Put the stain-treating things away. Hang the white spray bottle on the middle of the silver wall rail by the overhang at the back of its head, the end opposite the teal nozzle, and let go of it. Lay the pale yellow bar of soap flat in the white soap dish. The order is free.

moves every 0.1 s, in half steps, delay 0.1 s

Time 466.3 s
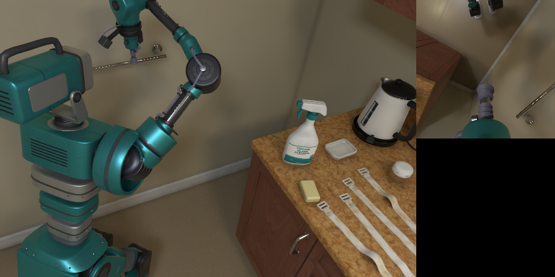C545 R449632461500600500407500536040e502619429

hold
R502506501
R502520504497500501500e503518507
R501536506e504536512
R501544503e505544510
R498548499e507546507
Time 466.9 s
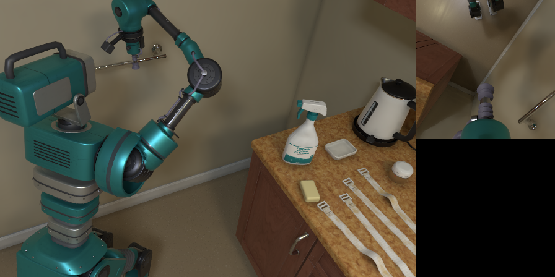C545 R449638462500600498407500536040e503624431

R499546497e507546507
R501540498e504540505
R500538500e504540505
R498538499e503540507
R498538499e503538507
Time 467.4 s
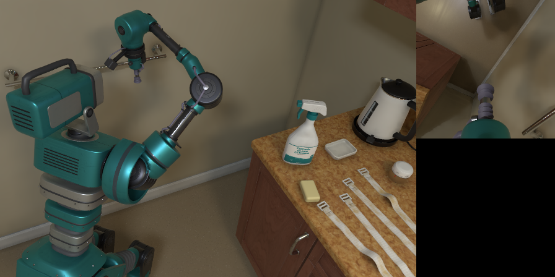C545 R449651462500600499407500536040e505636433

R498534499e502536504
R499536497e502538504
R499536497e502540504
R501530498503500499500e500536504
R500516500e498522503
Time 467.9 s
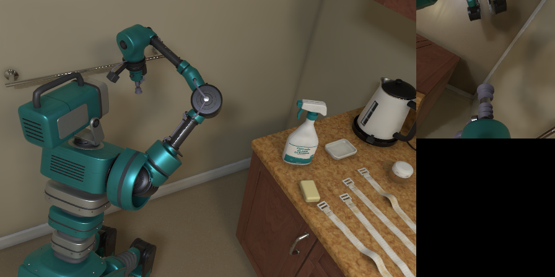C545 R449661461500600499407500536040e505647434

R498504499
hold
hold
hold
hold
R512502496503504502500
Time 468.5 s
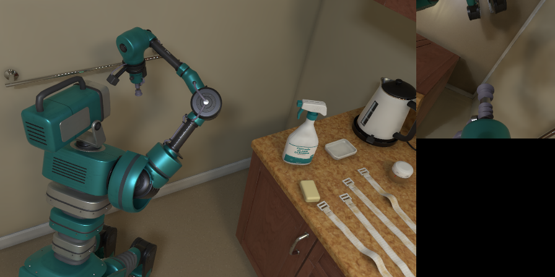C545 R449662461500600500407500536040e505650435

R524502492507510504500
R536502487511514505500
R545504485515518507500
R556506483516522508500
R565506479520524510500
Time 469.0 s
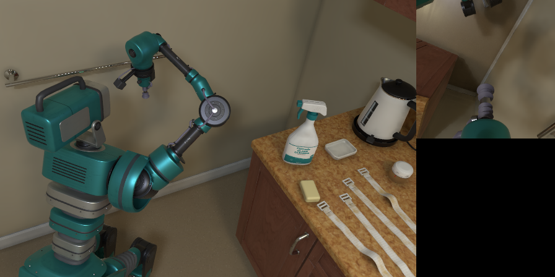C545 R456663459497600509411493545040e513653428

R568506479521526511500e552532424
R569506477521526511500e546534420
R569504477522526509500e540538421
R569504477521528508500e534542422
R568506479520528510500e527544423
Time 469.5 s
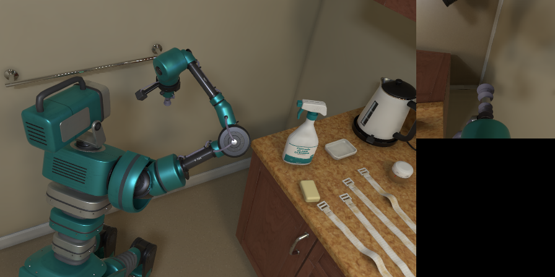C545 R475664453492595531426473562040e526662407

R568506479521526511500
R569506477522526509500
R569506477522528509500
R570504478521528511500
R570506478520526510500
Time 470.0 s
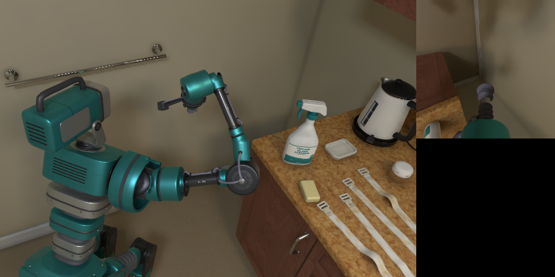C545 R495666446493585552448453571040e532676386

R569506477522526509500
R569506477522528509500
R569506477521528511500
R569506477521528511500e475536435
R569506477522528509500e471530437
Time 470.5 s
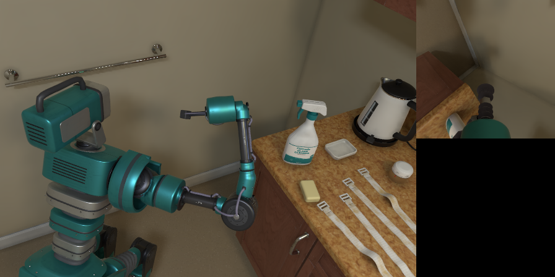C545 R514667440501572569473433569040e529689366

R569506477522526509500e474528444
R570506478521526511500e473526452
R570506478521528511500
R568506479522528509500
R566506478522528509500
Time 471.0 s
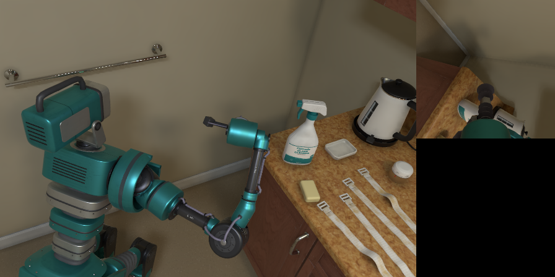C545 R534669434514557581498418558040e521696351

R569506477522528509500
R571504476521528511500e485518483
R569506477521526511500e487518487
R568506479522528509500e485520486
R569506477522528509500e489514491
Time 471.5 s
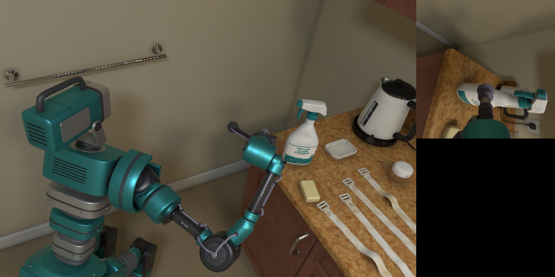C545 R553671428531541586519409537040e516702345

R569506477522528509500e493512496
R571508481522528509500
R570508490520524510500
R562512510515518507500
R550514529508512503500
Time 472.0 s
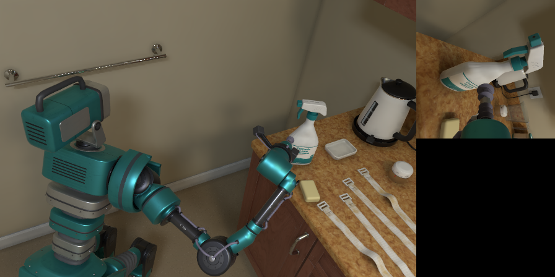C545 R573672422549528582535407511040e515704344

R535512534
R521508527
R508506514
R501502506
R500500500
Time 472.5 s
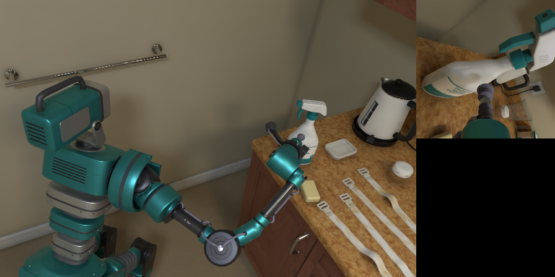C545 R581675429553526581536407506040e518701348

R500500500502500501500
hold
R501500503500500500460
R505504515500498500500
R512506529500496500500
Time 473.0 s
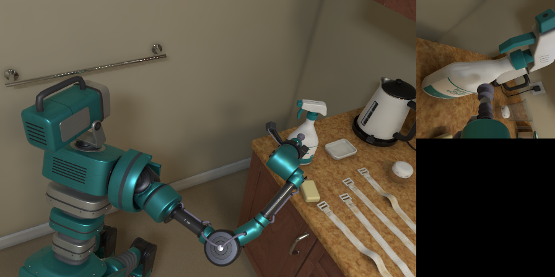C545 R582675430553525581537407505040e518701348

R516508531500496500500
R515508526
R511506521
R509506515
R507504511
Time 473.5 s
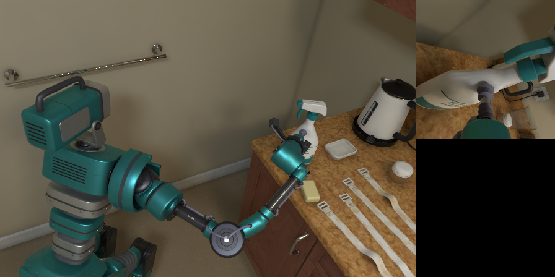C545 R585677437551525582537407506000e522699352

R506502509
R505504508
hold
R502504501
hold
R503502502
R507498504501500503500
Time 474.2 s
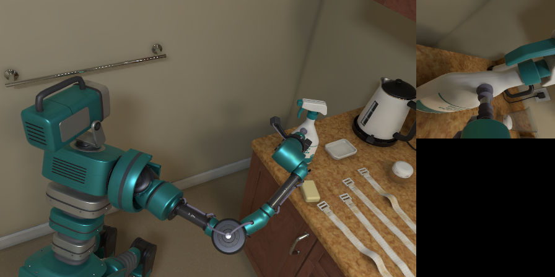C545 R586677439551525582537407506000e523698354

R510492506502502504500
R512488507504502505500
R514484509506502506500
R514480509506502506500
R508478505505502503500
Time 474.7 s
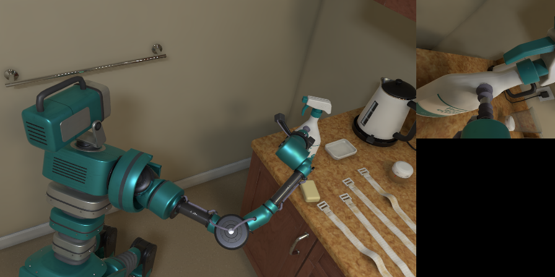C545 R589676441551526582541409503000e524696357

R500476500
R500490500
R500492500
hold
hold
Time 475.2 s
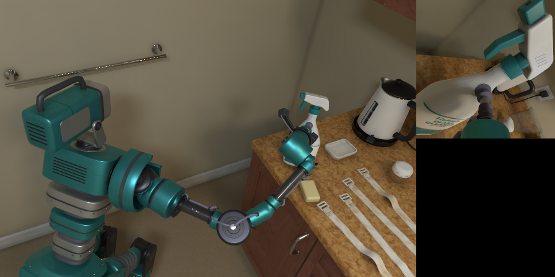C545 R591673441551525582543410501000e526695359

hold
hold
R497494498
hold
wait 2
R500498500500500500530
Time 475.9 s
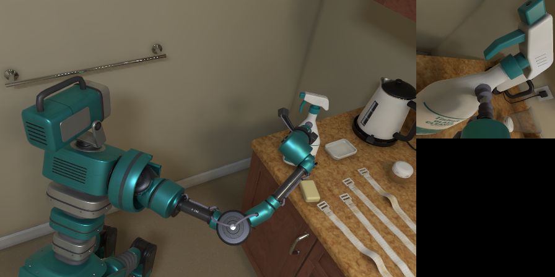C545 R590672441551525582543410501000e526695358

hold
R498498499
hold
hold
hold
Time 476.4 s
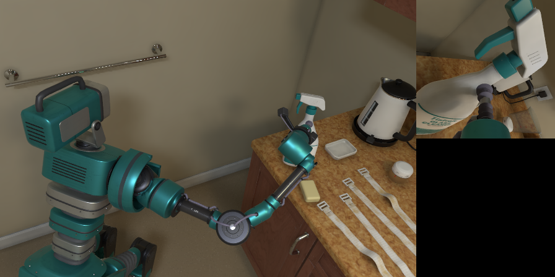C545 R590672441551525582543410501040e526695359

R499502497
R499502494
R497504489
R493504484
R491504480
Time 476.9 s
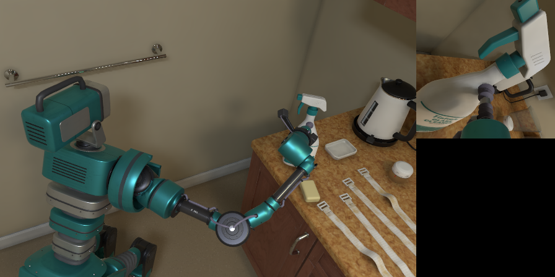C545 R590672440551525582543410501040e525696357

R492506479
R494506480
R495504482
R495504485
R494504487
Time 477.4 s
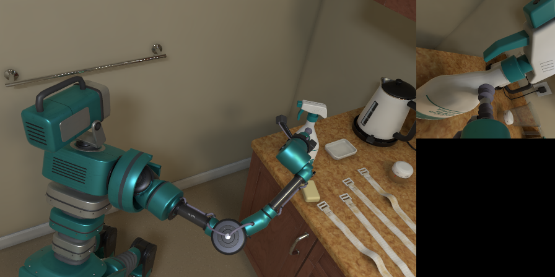C545 R588673434551525582543410501040e522698353

R492504486503498502500
R492504483508494505500
R489506476515490510500
R483508471520486513500
R483510471521486511500e481522478
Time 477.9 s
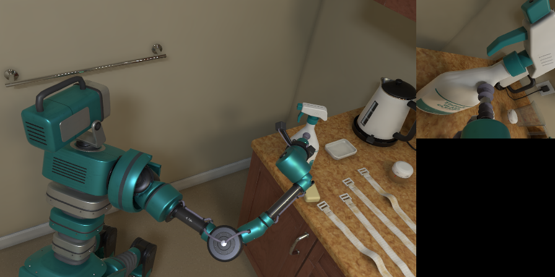C545 R585675429547522586547412497040e519701349

R488508478516490508500e481512478
R492504486510494506500
hold
hold
hold
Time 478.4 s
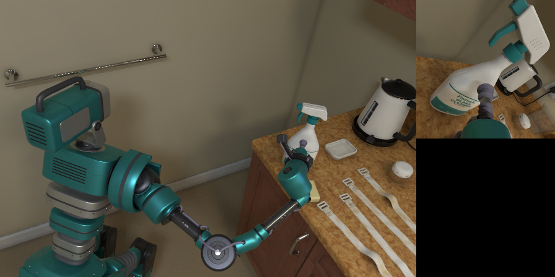C545 R582676424538513591553416490040e516705345

hold
hold
R502502501
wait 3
R506502513500500500460
R509504527
R511506531
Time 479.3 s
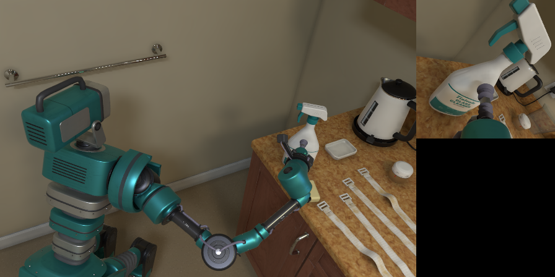C545 R583677425538514591553416490040e516704346

R511504528
R509502522
R508502517
R506502513
R503502511
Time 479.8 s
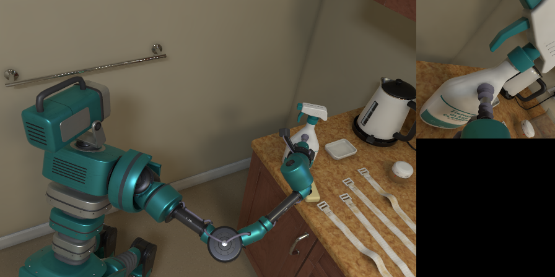C545 R586678432538514592553416490000e520702350

R502504508
hold
hold
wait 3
R504502505
R506500506501502503500
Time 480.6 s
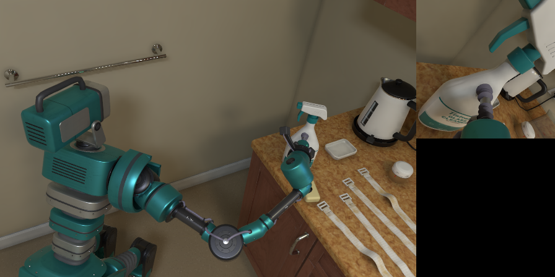C545 R586677433538514591554416490000e520702351

R509496508504502505500
R511490509503500507500
R511486512505500508500
R511484512506502506500
R506480506
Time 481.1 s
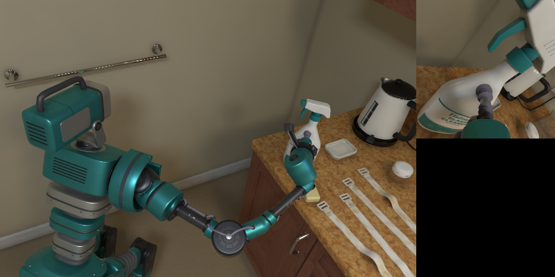C545 R589676436538515591558419489000e522700353

R500474500502500501500
R498474499
R498480499503502499500
R498488499
R498492499
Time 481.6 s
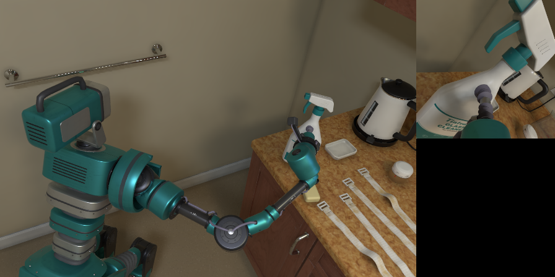C545 R590672437538514591559420487000e524698355

hold
hold
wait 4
R498494499
hold
hold
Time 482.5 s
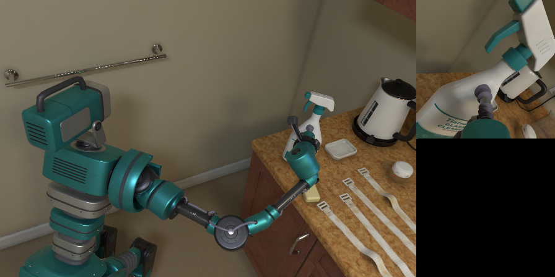C545 R590671437539514591559420487000e524698355

hold
R497498501
R496496502
R496494502501498498500
R492494505
R489494510502496501500
R486492515502494501500
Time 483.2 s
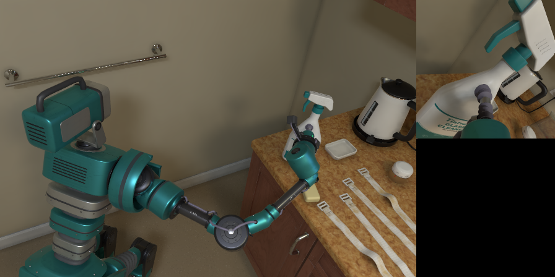C545 R589671437538514592559420488000e524697355

R481492519501494498500
R476492523501492498500
R472492530500490500500
R466492535500488500500
R458492540503484499500
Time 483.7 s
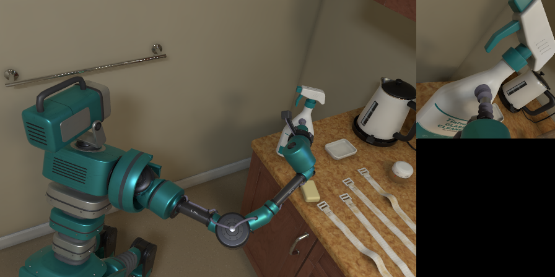C545 R584669443531514594560420492000e525697357

R453494544503482499500
R449494548501482498500
R443494549500480500500
R435494551500476500500
R432494552501476498500
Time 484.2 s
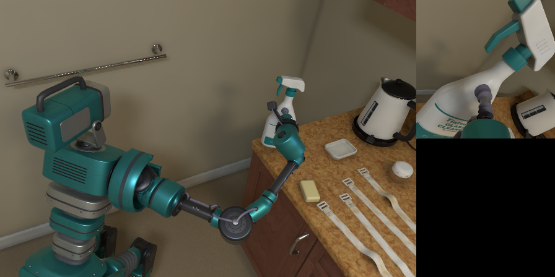C545 R570669456514514598560420502000e527695361

R429494552503476499500
R425496552503474499500
R423498551502474501500
R423498548500474500500
R421498547501474498500
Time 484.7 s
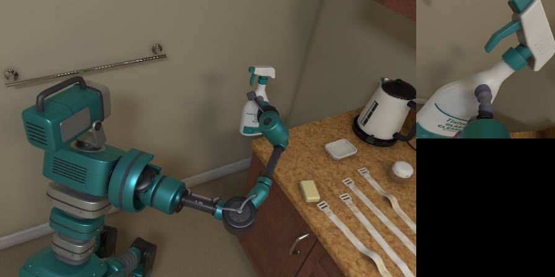C545 R550668471490513599558420517000e529692367

R417498545503472499500
R417500542502472501500
R419500539500474500500
R416500537500472500500
R414498536502472501500
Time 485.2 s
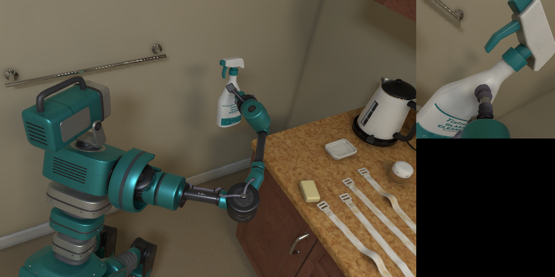C545 R527669484465514593551420531000e532690376

R413498533503472499500
R414500528502472501500
R412502527502470501500
R411500525502470501500
R411502522500472500500
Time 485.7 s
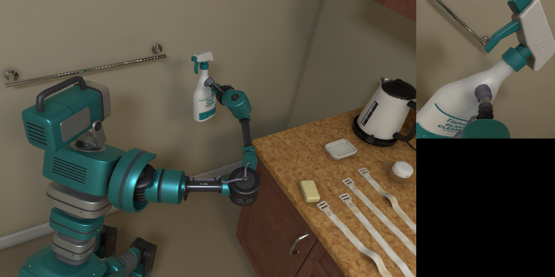C545 R503670493440513579541420544000e534688390

R410502519500472500500
R409502516502470501500
R408502515502470501500
R410502512502472501500
R409502509502470501500
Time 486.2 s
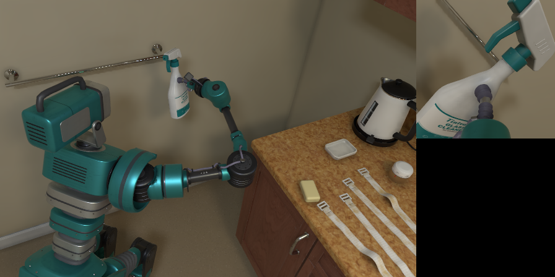C545 R477671498420513559527420554000e533689407

R409502506499470502500
R408502504499470502500e482452548
R408502499502470501500e479446546
R414504498502474501500e476480553
R414506498499474502500
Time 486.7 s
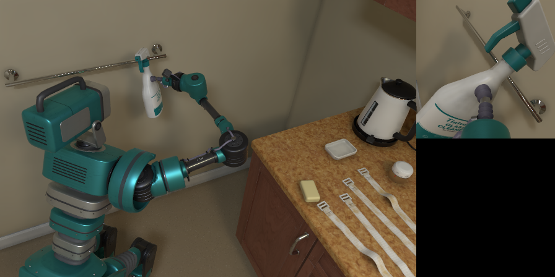C545 R451672500406512533510420559000e527683423

R416504495500474500500
R420502492502474501500
R427502492501476503500
R433502494499478502500e463496548
R439502492500480500500e463494543
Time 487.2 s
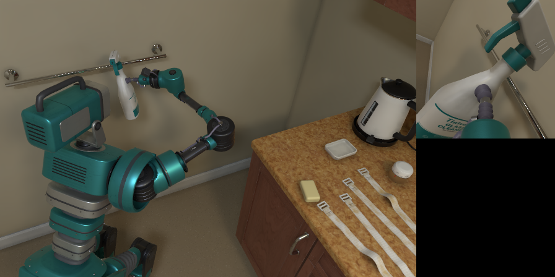C545 R428674499401512509496420559000e517684440

R446500492502484501500e467500538
R454502495499486502500e469502530
R463500495499488502500e473504523
R468500494500490500500e476504523
R476498497499492502500e482500514
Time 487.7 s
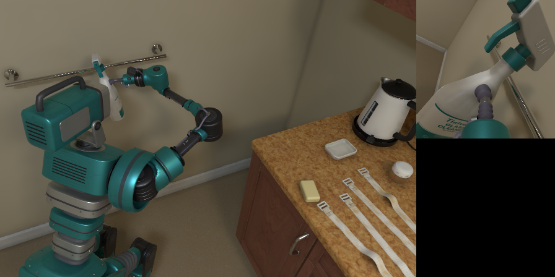C545 R414676497401512492486420558000e508683449

R482498498501494503500e486498510
R487500499501496503500
R492498497499498502500
R497496498
R498496499
